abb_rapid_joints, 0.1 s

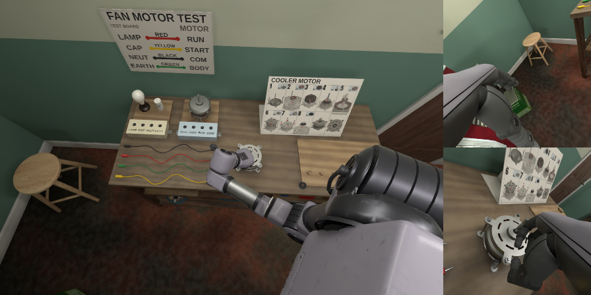R joints -8 -1 89 -35 -98 115, 301 -368 104, 1 0 -100, -42 -91 0, 8, tips 16 30 108, 22 63 110, 5 44 74, -11 40 66, -27 38 59. L joints -52 49 123 -4 -37 59, 266 414 198, 0 0 -100, -99 -14 0, 96, tips 15 12 123, 26 -105 124, 5 -106 125, -16 -106 122, -40 -102 103. Torso joints 662. Base. Head -57 65. Camera 193 -51 953, 23 -35 -91, -84 -54 0
T_ROB_R: MoveAbsJ [-7.7,-1.2,89.4,-34.8,-97.6,115.4], vmax, fine, tool0;
T_ROB_R: g_MoveTo 8.2;
T_ROB_R: Set_thumb [15.7,29.9,108.2];
T_ROB_R: Set_index [22.3,62.7,109.6];
T_ROB_R: Set_middle [5.0,43.5,74.1];
T_ROB_R: Set_ring [-11.3,40.2,65.8];
T_ROB_R: Set_little [-27.1,37.6,59.0];
T_ROB_L: MoveAbsJ [-52.3,49.1,122.7,-3.7,-37.2,58.5], vmax, fine, tool0;
T_ROB_L: g_MoveTo 96.0;
T_ROB_L: Set_thumb [15.0,12.0,123.1];
T_ROB_L: Set_index [25.9,-105.5,124.4];
T_ROB_L: Set_middle [5.0,-106.2,125.3];
T_ROB_L: Set_ring [-16.1,-106.3,121.7];
T_ROB_L: Set_little [-39.7,-102.0,103.2];
Set_torso [662.0];
Set_base [0.0,0.0,0.0];
Set_head [-57.0,65.0];

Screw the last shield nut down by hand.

T_ROB_R: MoveAbsJ [-13.8,-0.6,98.1,-37.3,-89.3,99.2], vmax, fine, tool0;
T_ROB_R: g_MoveTo 8.4;
T_ROB_R: Set_thumb [15.8,29.8,108.3];
T_ROB_R: Set_index [22.2,62.6,109.2];
T_ROB_R: Set_middle [5.0,43.5,74.5];
T_ROB_R: Set_ring [-11.4,40.2,65.9];
T_ROB_R: Set_little [-27.1,37.6,59.1];
T_ROB_L: MoveAbsJ [-52.2,49.0,122.8,-3.7,-37.3,58.4], vmax, fine, tool0;
T_ROB_L: Set_thumb [15.0,11.9,123.1];
T_ROB_L: Set_index [25.9,-105.4,124.4];
Set_base [-0.1,-0.1,0.0];
